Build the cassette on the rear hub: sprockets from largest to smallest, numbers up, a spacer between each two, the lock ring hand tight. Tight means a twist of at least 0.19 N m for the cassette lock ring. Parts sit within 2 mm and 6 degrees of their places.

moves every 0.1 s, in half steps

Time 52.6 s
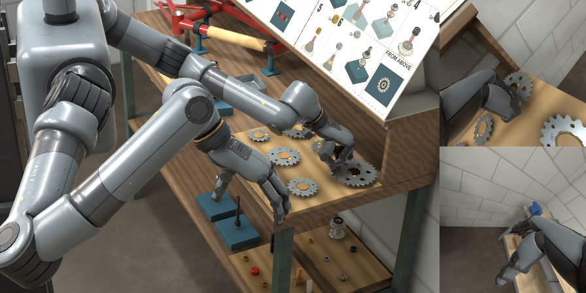C534 R512695505500600498596500471096t517487622i529606623m506607625r482607621e424689465 L571762625500600498401500487000t535450587i523460621m506456575r487459567e469709668

L494502499t490503493
Lt490505494i502474508
L497500501t490504495i502471508
Lt490505494
Lt490503493i503471508
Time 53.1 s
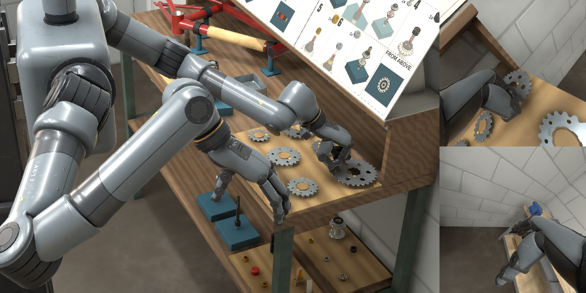C534 R512695505500600498596500471096t517487622i529606623m506607625r482607621e424689465 L570762625500600498401500487000t535449587i523460620m506456575r487459567e468709669

Li503469509
Lt489506496
Lt490506494i503471507
Lt490503493i503470506
Lt489506496
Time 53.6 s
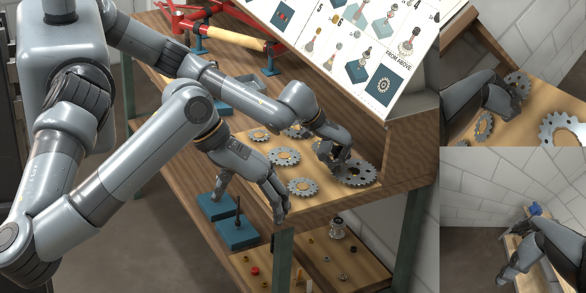C534 R512695505500600498596500471096t517487622i529606623m506607625r482607621e424689465 L570761625500600498401500487000t535449587i523456623m506456575r487459567e468709669

Lt490506494i503471506
Lt489506496i503470506
Lt489506494
Lt493502495i502475504
Lt498501497i501486501
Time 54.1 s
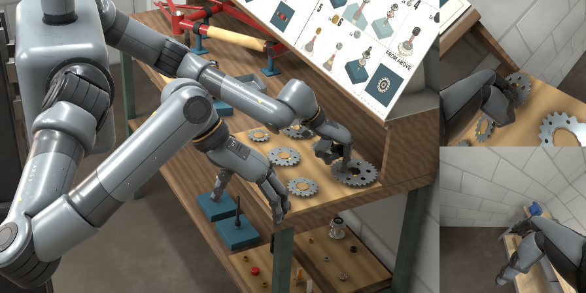C534 R512695504500600498596499471096t517487622i529606623m506607625r482607621e424689465 L570760625501600498401501487000t525455582i525433628m506456575r487459567e468709669

Li501492501
L503510504t499501499i500496500
L503506504i500502500
L505502503i500504500
L507494503i500504499
